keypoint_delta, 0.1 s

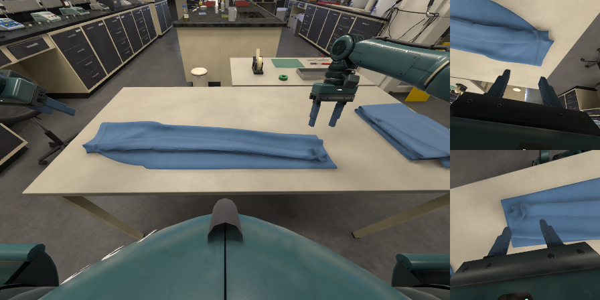R 328 314 407, -1 94 -33, -100 -2 -1, 60. L -480 244 373, 3 84 54, -100 -1 8, 60. Base. Head 0 48. Camera 451, 0 74 67, 100 0 0

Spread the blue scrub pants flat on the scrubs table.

R501503499 L504505509507504498506506484
